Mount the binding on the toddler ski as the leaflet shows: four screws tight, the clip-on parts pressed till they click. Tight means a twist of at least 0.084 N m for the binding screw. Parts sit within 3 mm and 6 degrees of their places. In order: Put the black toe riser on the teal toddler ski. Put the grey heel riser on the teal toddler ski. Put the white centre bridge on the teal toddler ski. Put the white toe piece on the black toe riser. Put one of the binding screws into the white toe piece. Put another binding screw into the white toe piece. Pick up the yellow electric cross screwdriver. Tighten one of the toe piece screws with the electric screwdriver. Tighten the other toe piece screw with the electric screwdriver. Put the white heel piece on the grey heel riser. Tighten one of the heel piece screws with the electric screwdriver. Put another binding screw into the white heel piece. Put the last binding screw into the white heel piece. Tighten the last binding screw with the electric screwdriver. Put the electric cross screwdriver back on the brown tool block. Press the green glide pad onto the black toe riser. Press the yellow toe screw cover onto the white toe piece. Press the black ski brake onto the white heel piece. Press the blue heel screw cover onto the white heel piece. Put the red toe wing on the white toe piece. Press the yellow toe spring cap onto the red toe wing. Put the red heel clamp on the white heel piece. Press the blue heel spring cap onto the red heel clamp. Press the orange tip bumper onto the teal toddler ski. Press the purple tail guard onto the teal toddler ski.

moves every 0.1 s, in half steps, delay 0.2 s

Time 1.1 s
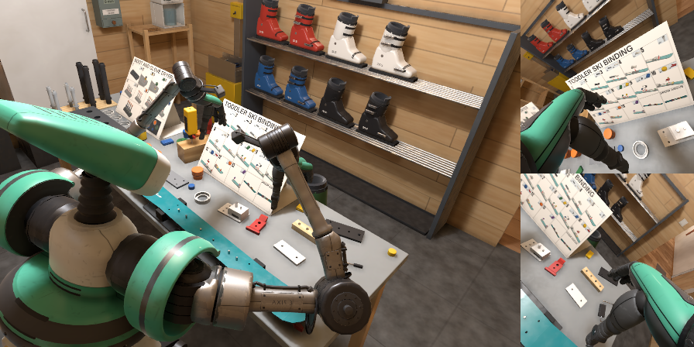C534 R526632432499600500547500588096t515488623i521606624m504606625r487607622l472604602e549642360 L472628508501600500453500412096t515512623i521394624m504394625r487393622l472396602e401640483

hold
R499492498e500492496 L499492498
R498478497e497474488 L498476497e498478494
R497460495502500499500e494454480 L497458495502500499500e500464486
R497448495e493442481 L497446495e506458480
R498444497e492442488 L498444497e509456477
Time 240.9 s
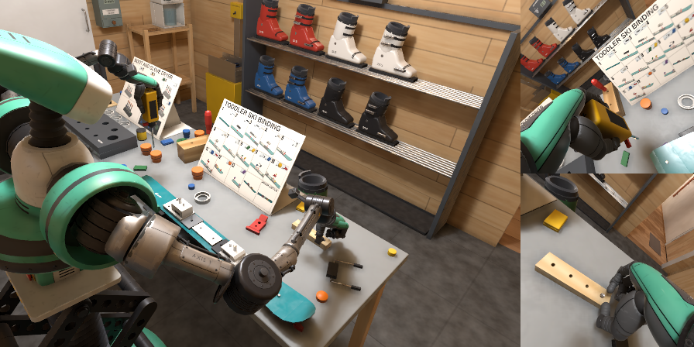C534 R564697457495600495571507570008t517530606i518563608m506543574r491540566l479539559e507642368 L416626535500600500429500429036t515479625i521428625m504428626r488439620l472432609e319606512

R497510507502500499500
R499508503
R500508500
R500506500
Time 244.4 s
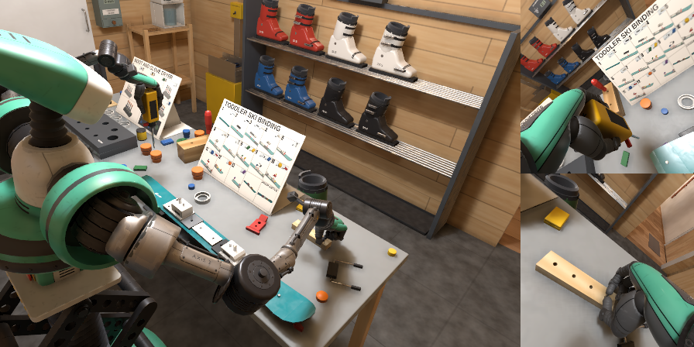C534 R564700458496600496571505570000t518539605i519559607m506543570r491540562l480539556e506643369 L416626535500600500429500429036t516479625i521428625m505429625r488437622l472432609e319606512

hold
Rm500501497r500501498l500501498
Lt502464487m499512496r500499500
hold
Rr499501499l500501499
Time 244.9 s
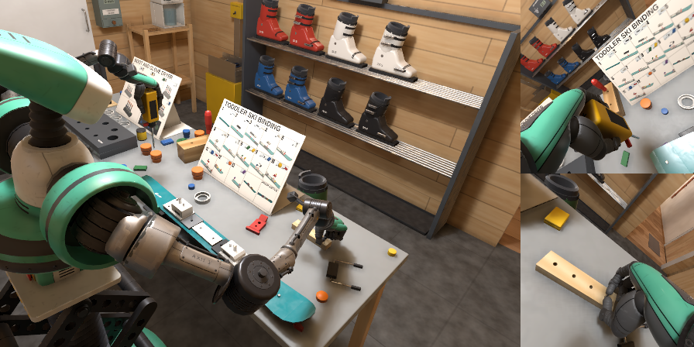C534 R564700458496600496571505570000t518539605i519559607m506544566r490540559l479539554e506643369 L416626535500600500429500429036t516479625i521428625m505429625r488437622l472432609e319606512

Li499523493r500501499
hold
hold
R500500500 Lr500502500
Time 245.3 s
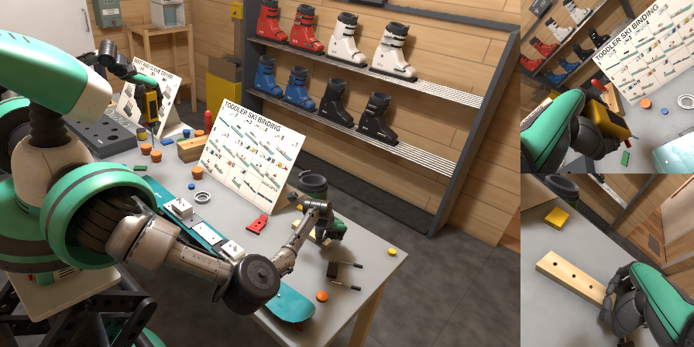C534 R564700458496600496571505570000t518539605i519559607m506544565r490541558l478541552e506643369 L416626535500600500429500429036t515479625i521428625m504429625r488437621l472432609e319606512

R501500502
hold
R500498500 Lr500498500
R500494500
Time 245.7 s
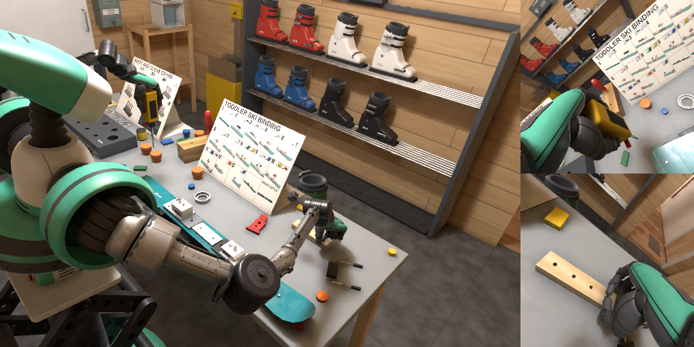C534 R564700459496600496571505570000t518539606i519558607m506544565r490541557l478541552e506643370 L416626535500600500429500429036t515479625i521428625m504429625r487438621l472432609e319606512

R502492499
R502490499 Lr501503499
R500490500
R500488500
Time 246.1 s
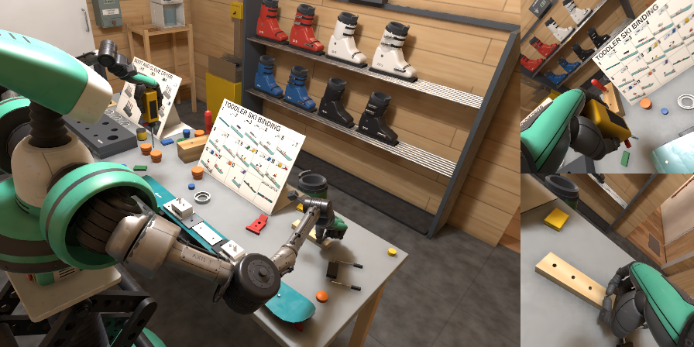C534 R564700459496600496571505570000t518539606i519558607m506544565r490541557l478541552e506643370 L416626535500600500429500429036t515479625i521428625m504428625r487436621l472432609e319606512

R500488500
R500492500 Lr500501500
hold
R499498498
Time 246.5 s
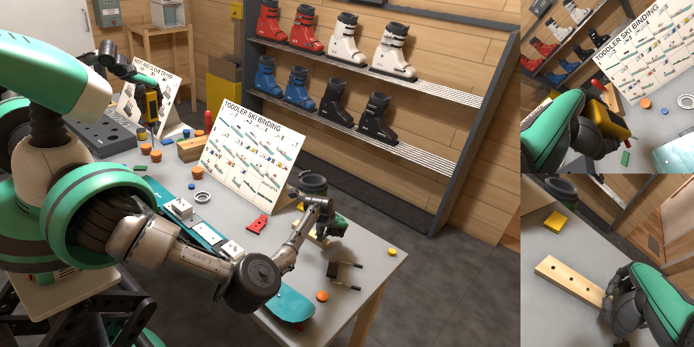C534 R564697459496600496571505570000t517539606i519558607m506544565r490541557l478541552e507642369 L416626535500600500429500429036t515479625i521428625m504429625r488438620l472432609e319606512

Lt502464488r501500500
R499500498
R500504500
R500516500
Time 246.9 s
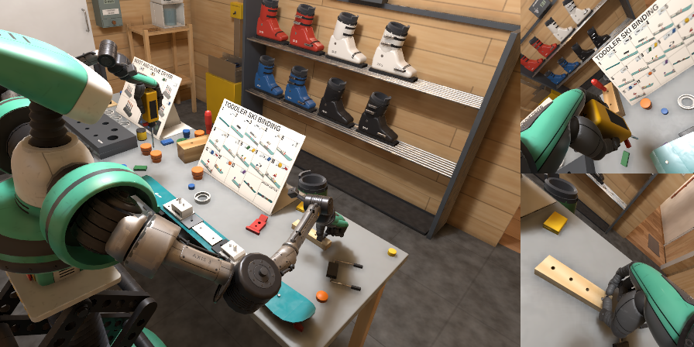C534 R564697459496600496571505570000t517539606i519558607m506544565r490541557l478541552e507642369 L416626535500600500429500429036t515479625i521428625m504429625r488437621l472432609e319606512

R499552498
R499590498
R498620497
R497662495
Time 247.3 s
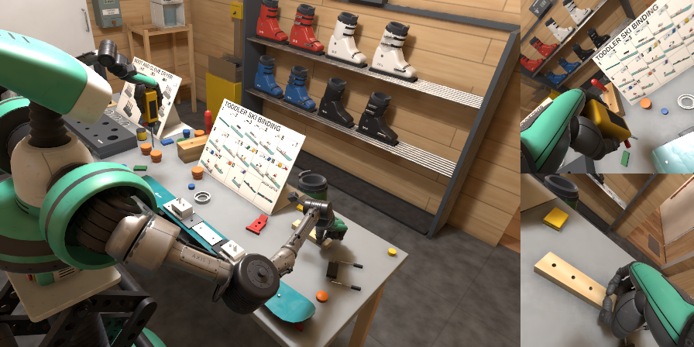C534 R564701459497600498571503570000t517537605i519557605m506544565r490541557l478541552e506643370 L416625535500600500429500429036t514479625i521428625m504428625r488437621l472432609e319605512

R514512508501500502500 B500500500
R510510505
hold
Rt501507499r500501500
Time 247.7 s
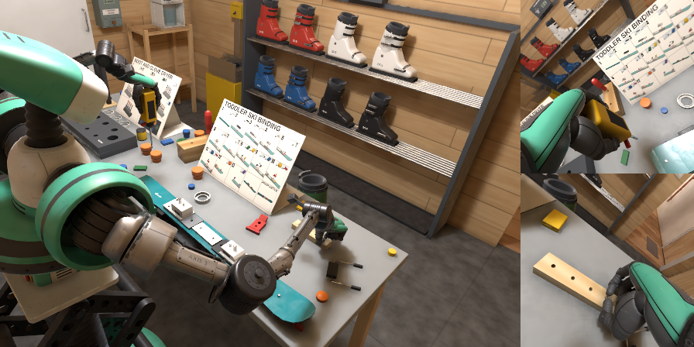C534 R565701460498600500571501570000t517535605i519556605m506544564r490541557l478541552e505644370 L416626535500600500429500429036t514479625i521428625m504429625r488437621l472432609e319605512

hold
hold
R504510502t500502500i499503501m500500503r500500502l500500502
R503506501t500497501i498507502m500500506r500499504l501499505
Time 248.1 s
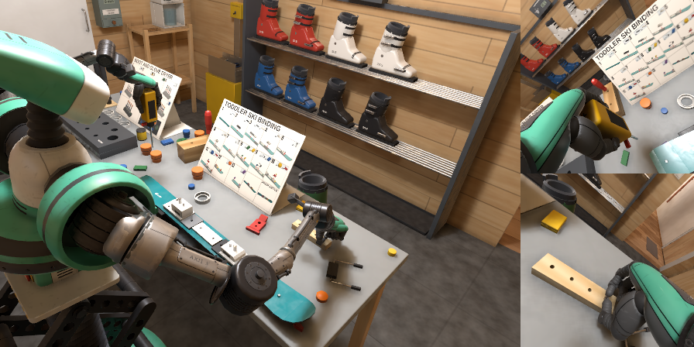C534 R565701459498600500571501570000t517535605i519555606m506544564r490542557l478541552e505644370 L416625535500600501429500429036t514479625i521428625m504429625r488437621l472432609e319606512

R502502499t500494501i498509502m500499505r500498507l500499504
R501498497t500493502i498508502m500500503r500499506 Lt504464487m501512496r500501500
R498498497t500494502i499507502m500500502l500500502
Rm500500502r500500502
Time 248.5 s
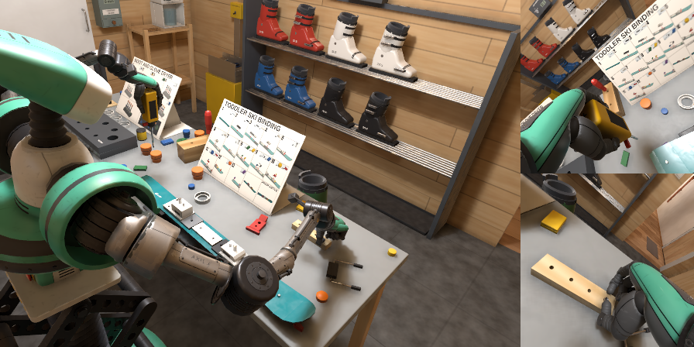C534 R565701460498600500571501570006t517532605i518562607m506544570r490540563l478540556e506644370 L416626535500600500429500429036t514479625i521428625m504429625r488437621l472432609e319606512

Ri500501500m500500504
Ri500499500l500500501
Ri500498500 Lr500499500
hold
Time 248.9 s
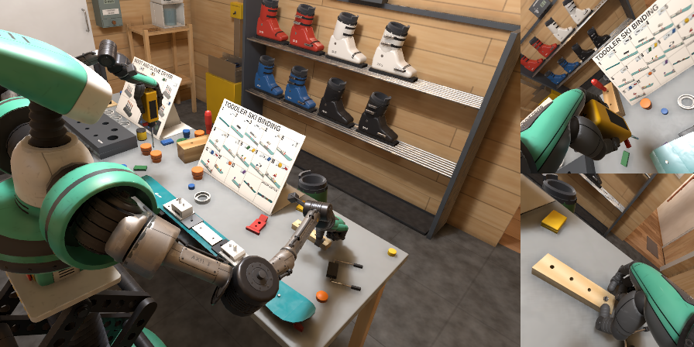C534 R565701459498600500571502570012t517528607i517567608m506544573r490540566l478540558e506644369 L416625535500600500429500429036t515479625i521428625m505428625r488437621l472432609e319605512

R499498498l501500501
R498496497i500499499 Lr500502499
R495496496496500500500t500501500l501499501
R491496494494500502500
R492498495
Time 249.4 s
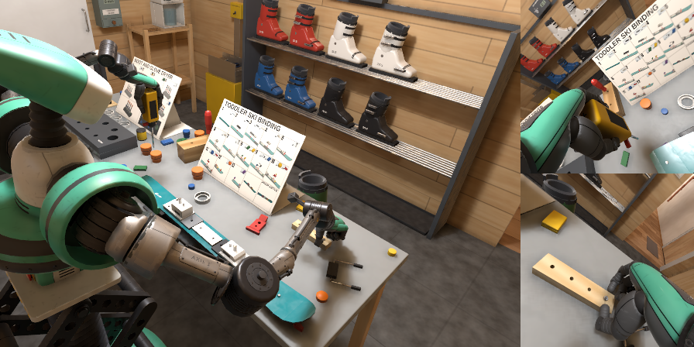C534 R565700459498600499572502570013t517527607i517566608m506544574r490540566l479540559e506644369 L416626535500600500429500429036t515479625i521428625m505428625r488437621l472432609e319605512

R496502498498500501500
hold
hold
hold
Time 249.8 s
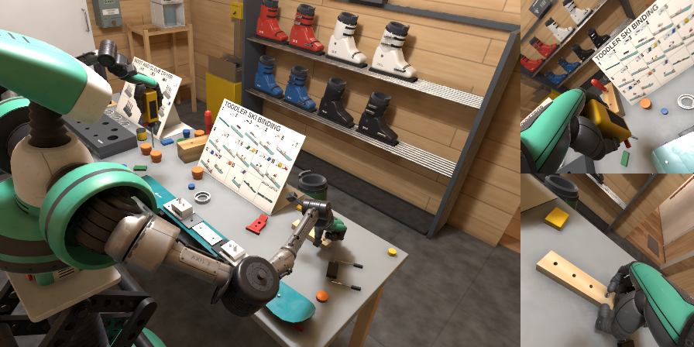C534 R563700458497600497571504570011t517528607i517565608m506544574r490540566l479539560e506644369 L416626535500600500429500429036t515479625i521428625m505428625r488437620l472432609e319605512

hold
hold
R501500497
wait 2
R500498500
hold
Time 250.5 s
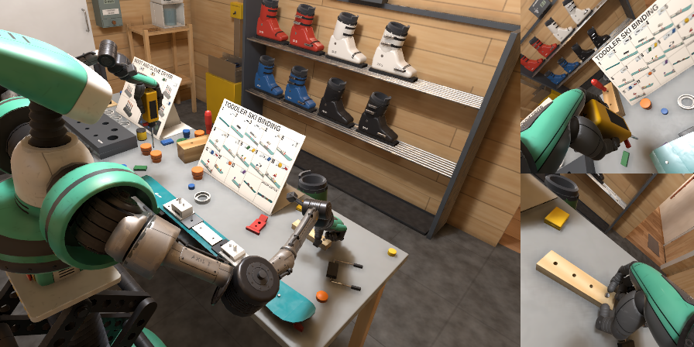C534 R563700458497600497571505570011t517528607i517565608m506544574r490540566l479539560e506644369 L416626535500600500429500429036t515479625i521428625m505428625r488437620l472432609e319605512

hold
R500500500
R498502501
hold
R500502500t500501499i500499500
Rt500505500i500496501
R499502498
Rt500504500i500495500
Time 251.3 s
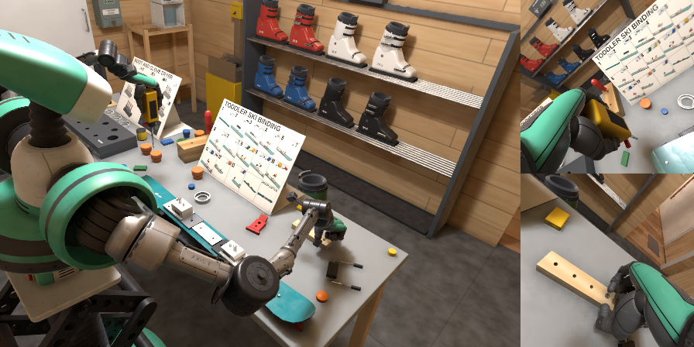C534 R563700458497600497571504570011t517529607i518565607m506544574r490540566l479539560e506644369 L416626535500600500429500429036t515479625i521428625m505428625r488437620l472432609e319605512

Ri501495500
Rt500502500i501495500
Ri500495500
Rt500502500i500501500
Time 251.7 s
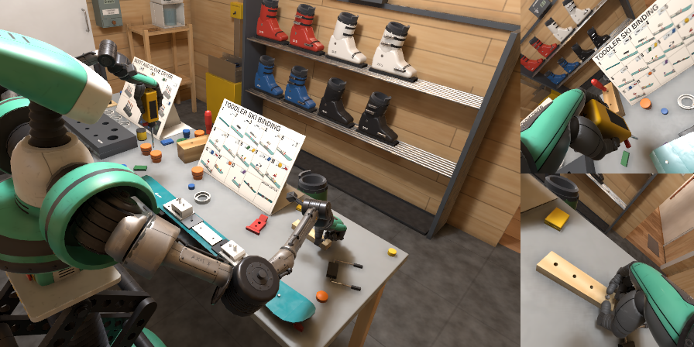C534 R563700458497600497571504570003t517534607i518560608m506544574r490540566l479539560e506644369 L416626535500600500429500429036t515479625i521428625m505428625r488437620l472432609e319605512

Rt500503500
Ri500501500
R499502498t500503499
hold
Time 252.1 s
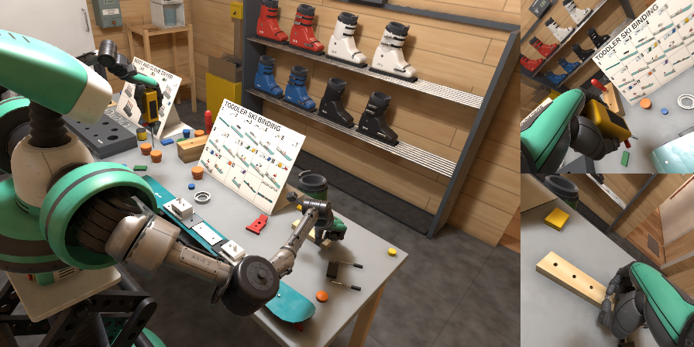C534 R563700458497600497571504570000t517536607i518559608m506544574r490540566l479539560e506644369 L416626535500600500429500429036t515479625i521428625m505428625r488437620l472432609e319605512

Rt500502500
Rt500503500
hold
Rt500499500i500499500
Rt500501498i500496498m500500498r500500498l500500498
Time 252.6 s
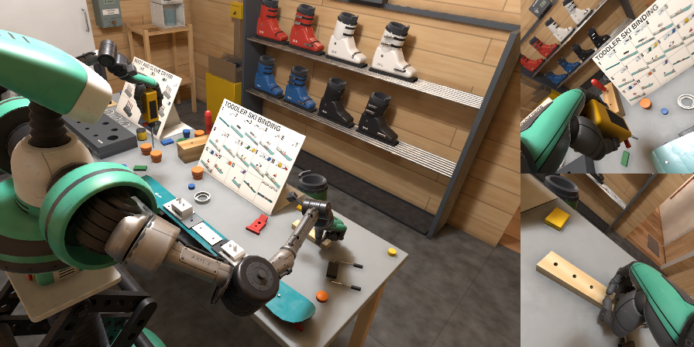C534 R563700458497600497571504570000t517539606i518559608m506544574r490540566l479539560e506644369 L416626535500600500429500429036t515479625i521428625m505428625r488437620l472432609e319605512

Rm500500497r500500497
Rt501502498m500500497r500500497l501500497
R499500498m500500497r500500497
Rm500500497r500500497l501501497
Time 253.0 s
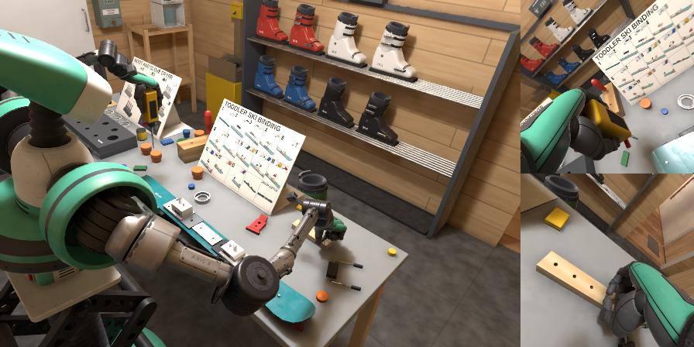C534 R563700458497600497571504570000t517539605i518559607m506544573r490540565l479539558e506644369 L416626535500600500429500429036t515479625i521428625m505428625r488437620l472432609e319605512

R499502498t500502499m500500497r500500497
Rm500500497r500500497l500500498
Rm500500497r500501498l500500498
Rm500500497r500501498l500501498
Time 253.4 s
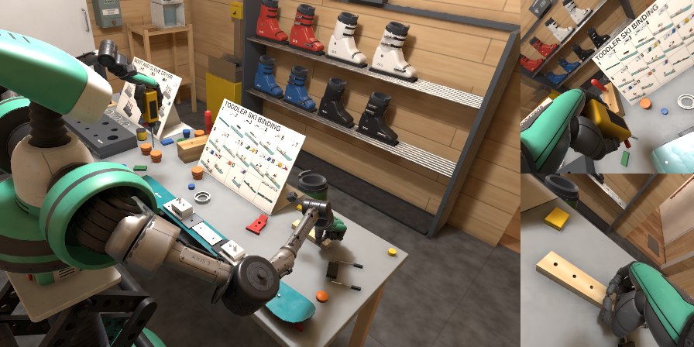C534 R563700458497600497571504570000t518539605i518559607m506544569r490540561l479540555e506644369 L416626535500600500429500429036t515479625i521428625m505428625r488437620l472432609e319605512

hold
Rr500501499l500501499
Lt505464487
Rr499501499
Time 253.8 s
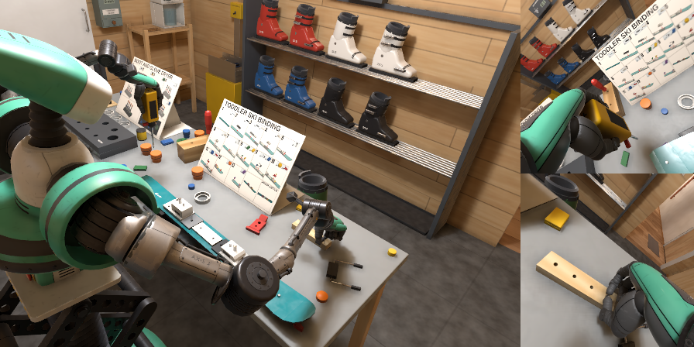C534 R563700458497600497571504570000t518539605i518559607m506544565r490541558l479541553e506644369 L416626535500600500429500429036t515479625i521428625m505428625r488437620l472432609e319605512

hold
hold
R500500500 Lt503464487m500512496r500500501
hold
R500498500
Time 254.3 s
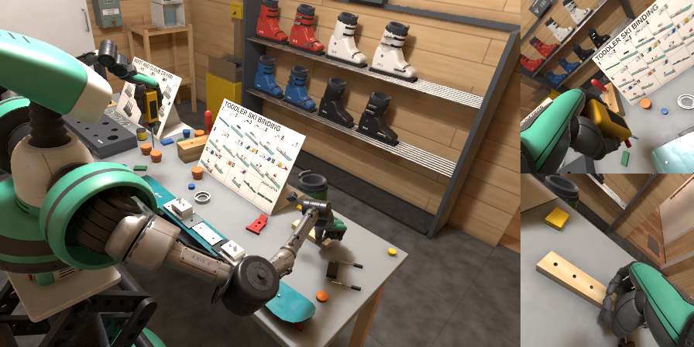C534 R563700458497600497571504570000t518539605i518559607m506544565r490542557l478541552e506644369 L416626535500600500429500429036t516479625i521428625m505429625r488438620l472432609e319605512

Lr500497501
R502494499
R502492499
R500490500
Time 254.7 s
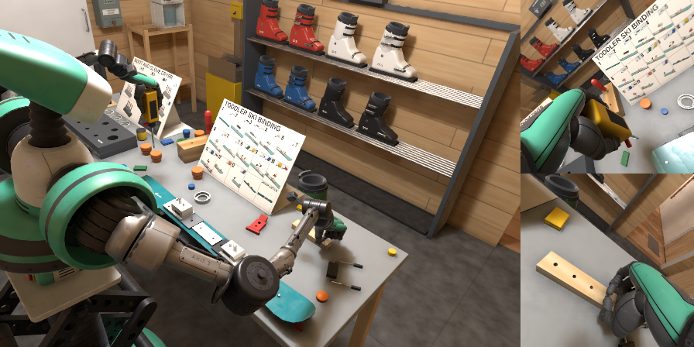C534 R563700459497600497571505570000t518539605i518559607m506544565r490542557l478541552e506644369 L416626535500600500429500429036t516479625i521428625m504428625r488437621l472432609e319605512

R500488500 Lr500500499
R500486500
R500488500 Lr500501499
R500492500 Lt503464487r500503499
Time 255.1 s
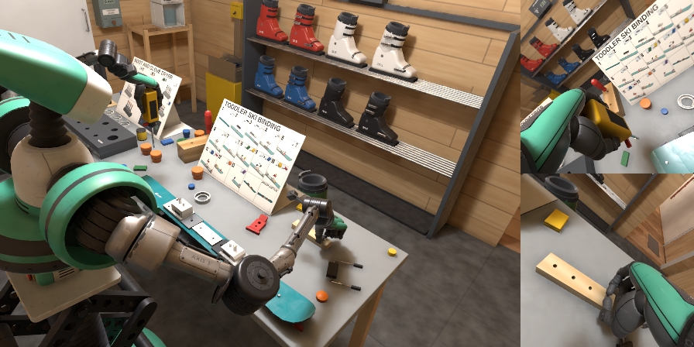C534 R564699459497600497571505570000t518539605i518559607m506544565r490542557l478541552e506643369 L416626535500600500429500429036t516479625i521428625m504428625r487436622l472432609e319605512

hold
hold
Lr501500500
R500498500
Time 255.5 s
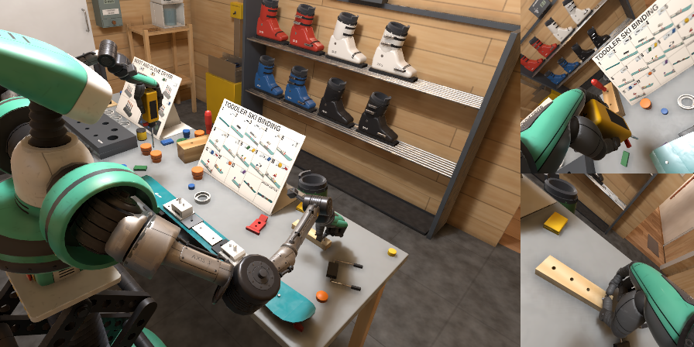C534 R564697459497600497571505570000t518539605i518559607m506544565r490542557l478541552e506643369 L416626535500600500429500429036t516479625i521428625m504428625r487438620l472432609e319605512

R500490500
R500480500
R499472498
R499468498
R500460500
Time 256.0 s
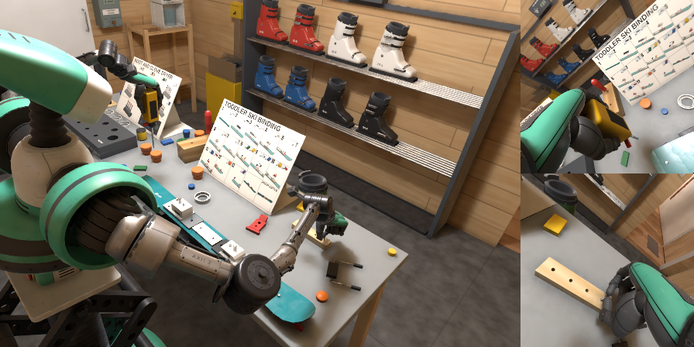C534 R564695459497600497571504570000t518539605i518559607m506544565r490542557l478541552e506642369 L416626535500600500429500429036t516479625i521428625m504428625r488438621l472432609e319605512

R500452500
R499446498
R497444499
R494446502498498501500
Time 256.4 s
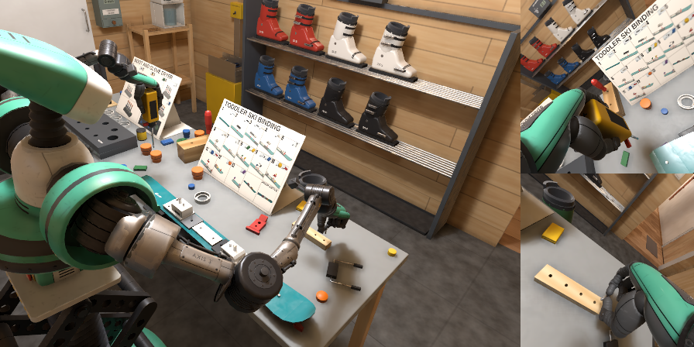C534 R564687459497600497572504570000t518539605i518559607m506544565r490542557l478541552e507640368 L416626535500600500429500429036t516479625i521428625m504428625r488437621l472432609e319605512

R486448504498496501500 Lt502464487
R475456509500494500500
R465462513500492500500
R456476516500490500500
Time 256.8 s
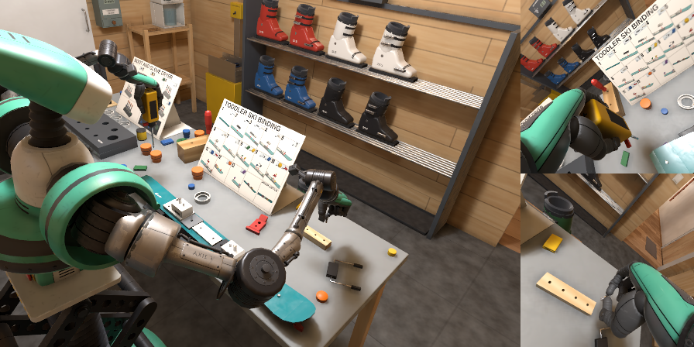C534 R562676459497600496571505571000t518539605i518559607m506544565r490542557l478541552e509637368 L416626535500600500429500429036t515479625i521428625m504428625r488437621l472432609e319605512

R452486518500488500500
R451494519500488500500e500496500
R451498519500486500500
R449498520500486500500
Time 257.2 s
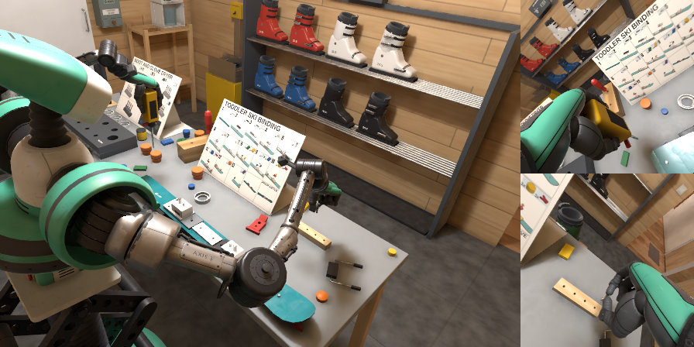C534 R554671463498600496566504575000t518539605i518559607m506544565r490542557l478541552e509636368 L416626535500600500429500429036t515479624i521428625m504428625r488437621l472432609e319605512

R448502519499488503500
R449500520499488503500
R449500520500488500500
R449498520500486500500
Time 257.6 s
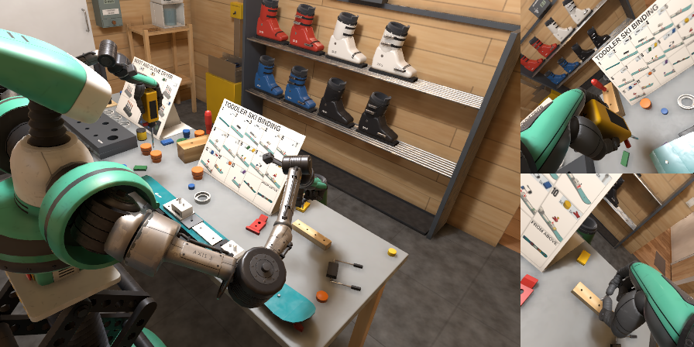C534 R544670467498600496558505581000t518539605i518559607m506544565r490542557l478541552e509636368 L416626535500600500429500429036t515479624i521428625m504428625r488437621l472432609e319605512

R450498518500488500500
R450498518500488500500
R449500516501488502500
R449500516501488502500
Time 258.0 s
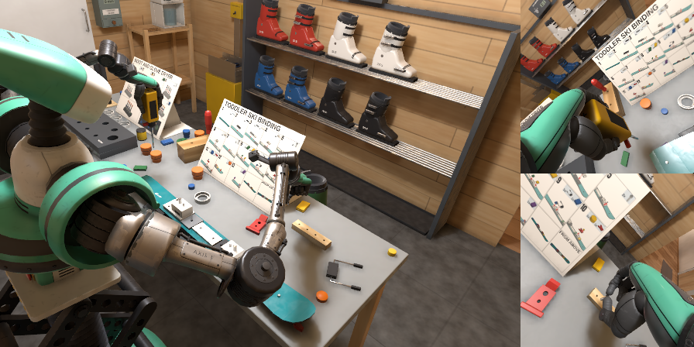C534 R533670471498600495551505586000t518539605i518559607m506544565r490542557l478541552e508638370 L416626535500600500429500429036t515479624i521428625m504428625r488437621l472432609e319605512

R448500514500488500500
R448500514500488500500
R448500514500488500500
R446500513500488500500
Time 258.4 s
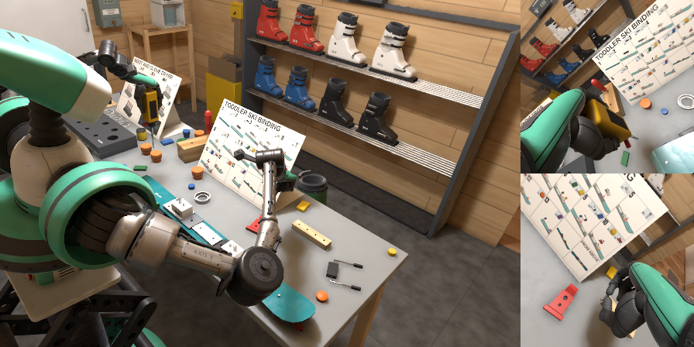C534 R522670475498600496543505590000t518539605i518559607m506544565r490542557l478541552e508639372 L416626535500600500429500429036t515479624i521428625m504428625r488437621l472432609e319605512

R445500511500490500500
R447498510498490501500
R447498510500490500500e500500512
R446498508500490500500
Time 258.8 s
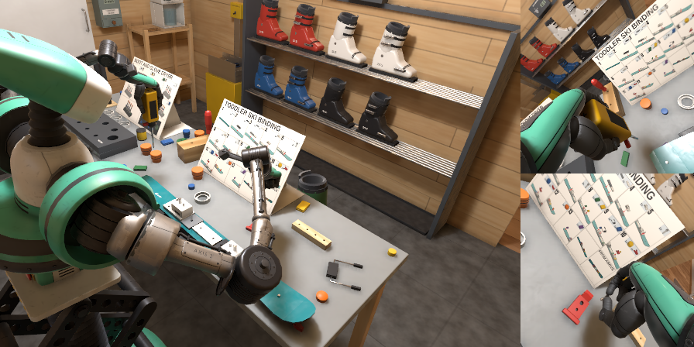C534 R511671477499600496536505593000t518539605i518559607m506544565r490542557l478541552e507641374 L416626535500600500429500429036t515479624i521428625m504428625r488437621l472432609e319605512

R447500505501490502500
R447498505501490502500
R447500505500490500500
R444500505500490500500
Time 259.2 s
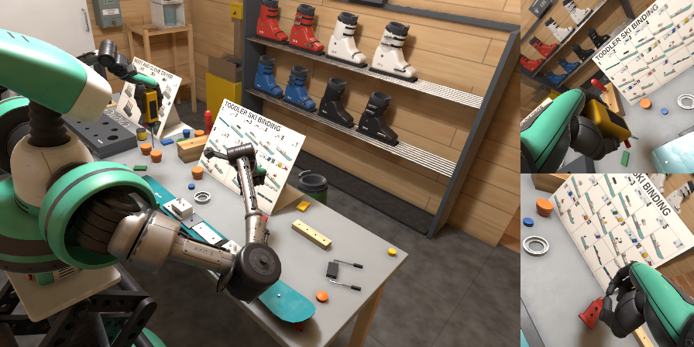C534 R500670479499600495529505596000t518539605i518559607m506544565r490542557l478541552e507642376 L416626535500600500429500429036t515479624i521428625m504428625r488437621l472432609e319605512

R446500504500490500500
R446500504500490500500
R446500501498492501500
R446498501498492501500
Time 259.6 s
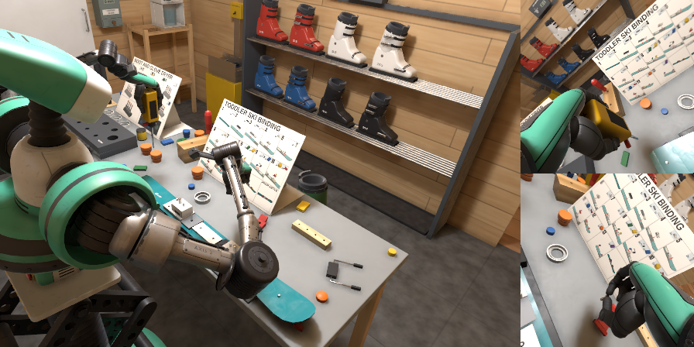C534 R489670480499600496522504598000t518539605i518559607m506544565r490542557l478541552e506644379 L416626535500600500429500429036t515479624i521428625m504428625r488437621l472432609e319605512

R446498504500490500500
R446500504500490500500
R444500502500492500500
R444500502501492502500
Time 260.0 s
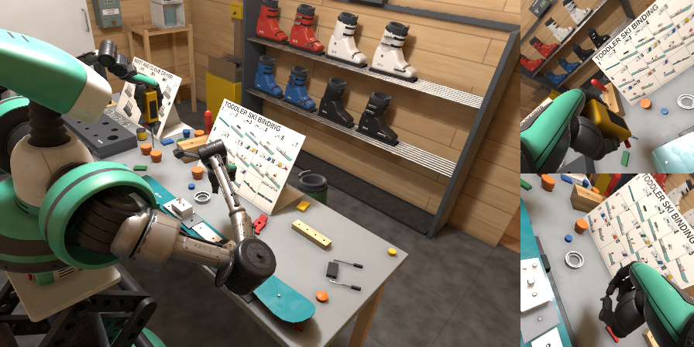C534 R477670481500600495515505599000t518539605i518559607m506544565r490542557l478541552e504645383 L416626535500600500429500429036t515479624i521428625m504428625r488437621l472432609e319605512

R446500501500492500500
R447498503500490500500
R446498504500490500500
R446500504500490500500t500502500i501496498m500501499r500501500
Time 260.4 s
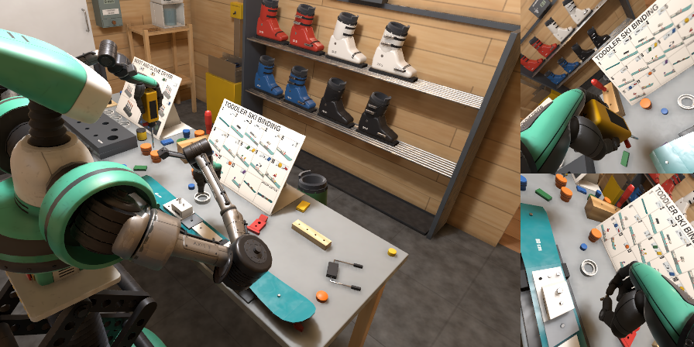C534 R466670482500600495509505599000t518539605i518559607m506544565r490542557l478541552e502647388 L416626535500600500429500429036t515479624i521428625m504428625r488437621l472432609e319605512

R446500501500492500500
R446500501500492500500
R444502502501492502500
R447508503501490502500e488504526
